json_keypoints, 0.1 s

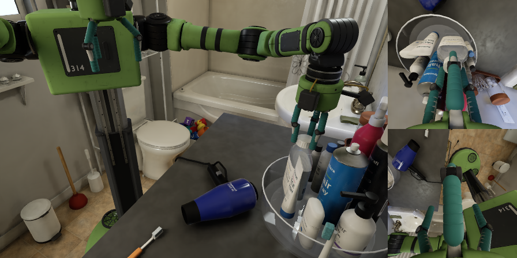R 342 67 366, 0 0 -100, 0 -100 0, 102. L 505 479 196, 1 0 -100, -100 -1 -1, 37. Camera 896 98 515, -83 23 -52, 27 96 -1
{"right": {"points": [341.9, 66.7, 486.0, 342.1, 127.8, 366.0, 342.0, 5.8, 365.9]}, "left": {"points": [504.5, 479.3, 315.6, 477.0, 478.7, 195.4, 533.7, 479.5, 195.8]}}

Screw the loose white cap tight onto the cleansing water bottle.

{"right": {"points": [343.1, 67.7, 485.6, 343.1, 128.7, 365.6, 343.1, 6.7, 365.6]}, "left": {"points": [506.6, 479.7, 320.6, 496.3, 479.2, 200.6, 516.3, 479.4, 200.6]}}
